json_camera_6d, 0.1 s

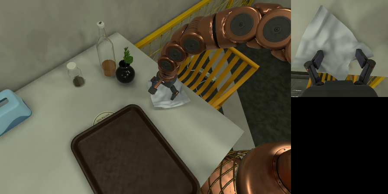R 80 -23 851, -4 51 86, -80 -53 28, 91. Camera 718, 4 -51 -86
{"arm": {"position": [0.080, -0.023, 0.851], "rotation": [-0.601, 0.674, -0.430, -0.799, -0.531, 0.283], "gripper": 0.091}}

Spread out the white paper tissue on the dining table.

{"arm": {"position": [0.085, -0.017, 0.852], "rotation": [-0.675, 0.620, -0.400, -0.737, -0.594, 0.323], "gripper": 0.090}}
